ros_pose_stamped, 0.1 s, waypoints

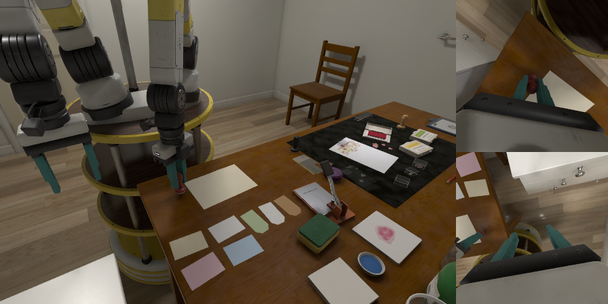R 459 -260 172, 0 0 -100, 3 -100 0, 71. L 438 -23 53, 0 1 -100, -43 91 0, 22. Camera 996 -189 527, -72 43 -55, 51 86 1
right_pose: {position: {x: 0.4586, y: -0.2601, z: 0.1716}, orientation: {x: -1.000, y: -0.016, z: 0.001, w: 0.002}}
right_gripper: {position: 0.0710}
left_pose: {position: {x: 0.4382, y: -0.0233, z: 0.0531}, orientation: {x: -0.218, y: 0.976, z: 0.003, w: 0.001}}
left_gripper: {position: 0.0224}

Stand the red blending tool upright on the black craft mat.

right_pose: {position: {x: 0.4594, y: -0.2606, z: 0.1716}, orientation: {x: -1.000, y: -0.016, z: 0.001, w: 0.002}}
left_pose: {position: {x: 0.4438, y: -0.0052, z: 0.0527}, orientation: {x: -0.214, y: 0.977, z: 0.002, w: 0.002}}
left_gripper: {position: 0.0000}
